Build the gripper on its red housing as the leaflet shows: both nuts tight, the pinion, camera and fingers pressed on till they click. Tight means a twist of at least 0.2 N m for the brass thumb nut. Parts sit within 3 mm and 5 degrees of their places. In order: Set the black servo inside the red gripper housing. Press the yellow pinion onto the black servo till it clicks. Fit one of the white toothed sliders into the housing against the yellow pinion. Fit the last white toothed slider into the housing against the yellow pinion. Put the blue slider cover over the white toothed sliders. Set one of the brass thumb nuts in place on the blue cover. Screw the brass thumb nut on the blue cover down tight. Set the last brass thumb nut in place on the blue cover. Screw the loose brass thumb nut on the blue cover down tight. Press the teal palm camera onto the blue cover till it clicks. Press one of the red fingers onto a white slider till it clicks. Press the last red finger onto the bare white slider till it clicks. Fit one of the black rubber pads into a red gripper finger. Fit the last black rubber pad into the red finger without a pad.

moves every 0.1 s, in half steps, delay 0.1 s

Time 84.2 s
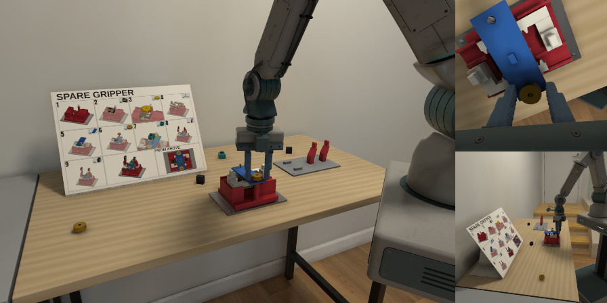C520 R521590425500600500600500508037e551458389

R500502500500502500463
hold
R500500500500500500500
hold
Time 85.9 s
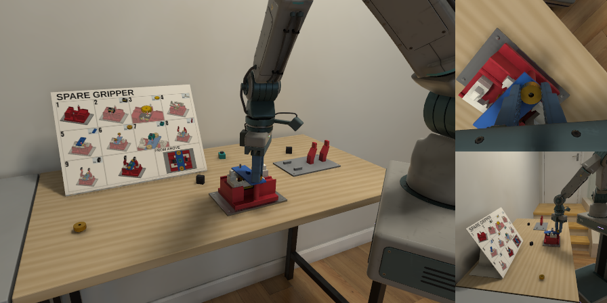C520 R521590425500600500462500407024e539468368

R500500500500622500500e477538458
R500500500500624500500
R500500500500624500500
R500500500500624500500
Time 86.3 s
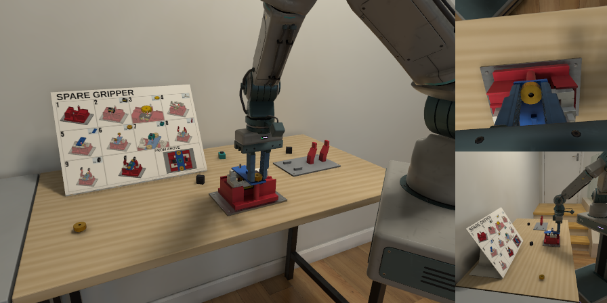C520 R521590425500600500405500467024e535475360

R500500500499624502500e482540467
R500500500499624502500
R500500500500624500500
R500500500500624500500e486536475
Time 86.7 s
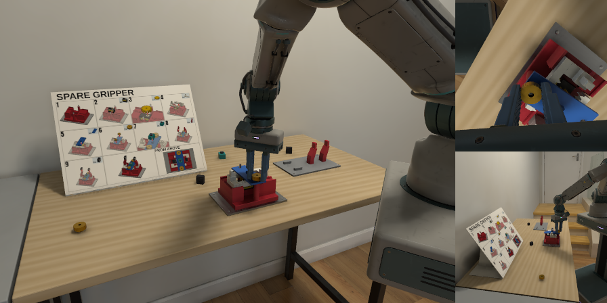C520 R521590425500600500414500550024e531482353

R500500500500626500500
R500500500499626502500e487538478
R501500498499626502500
R503500500500626500500
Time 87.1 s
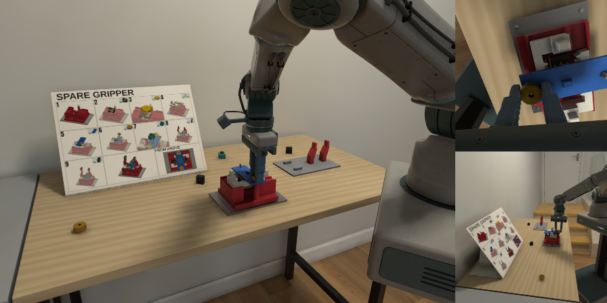C520 R520590425500600500481500598025e529489349

R501500498498626499500e489532484
R501500498497616500500
R500502497499578502500
hold
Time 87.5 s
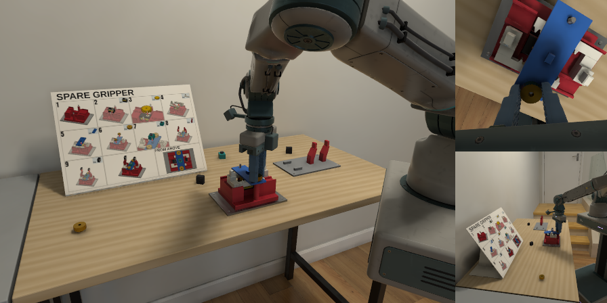C520 R521590426500600500561500579025e527496346

hold
hold
R498500499498514499500
R498500499498524499500e497512498
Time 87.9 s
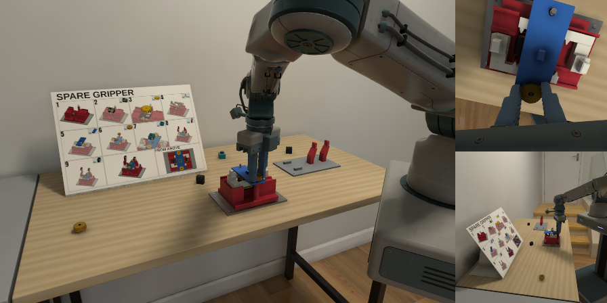C520 R521590426500600500571500570024e527496345

R498500499500522500500
hold
hold
R500500497500500500510
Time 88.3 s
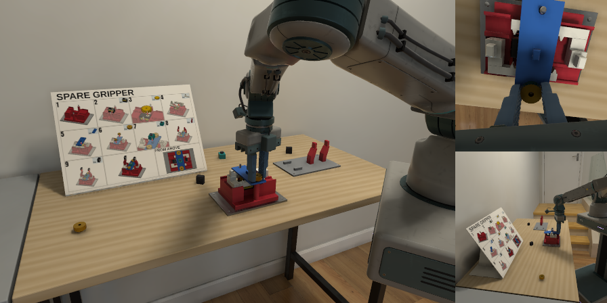C520 R521590426500600501579499561025e526498344

R500500497500500500509
hold
hold
hold
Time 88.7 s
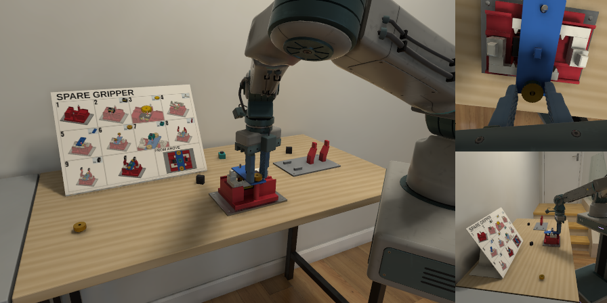C520 R521590425500600501579499561034e526498344

hold
R502480501500500500518
R502456501
R500428500
R500418500
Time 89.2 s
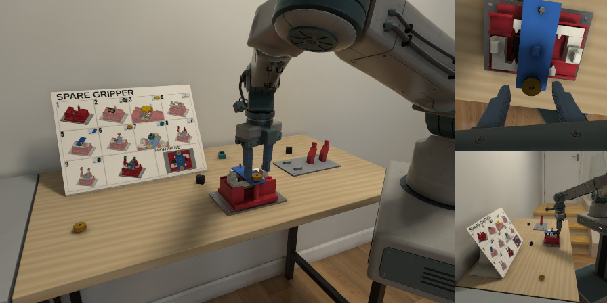C520 R521585425500600500579500561052e528495344

R499424502e523466492
R502442501e516478495
R502470501e507490498
R500488500e503496500
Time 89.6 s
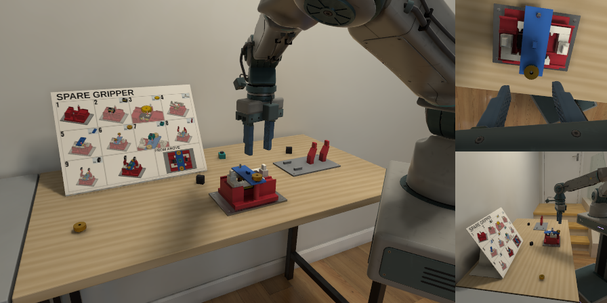C520 R521571425500600501579500561052e533488342

Re499502502
hold
hold
R499502502
R489504504500496503500
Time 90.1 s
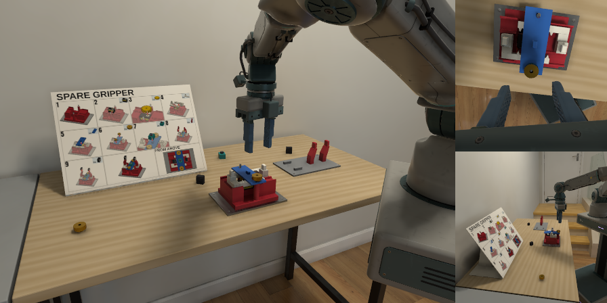C520 R521570425500600500579500561052e533488341

R473510510502490507500
R454518515506480512500
R434526521511472516500
R414530525513466520500e488504523
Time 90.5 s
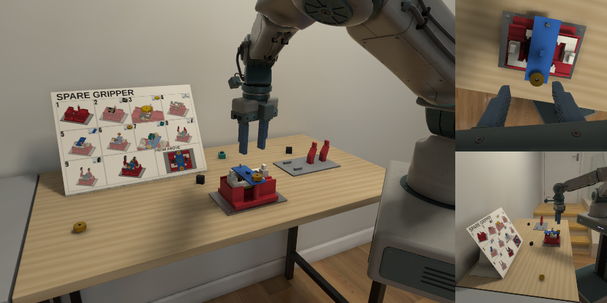C520 R516572427496600502575502566052e532488343

R394534528518462523500e488502526
R377538527521458528500e486502529
R365538523526456532500e483504532
R354536518528456533500e482504537
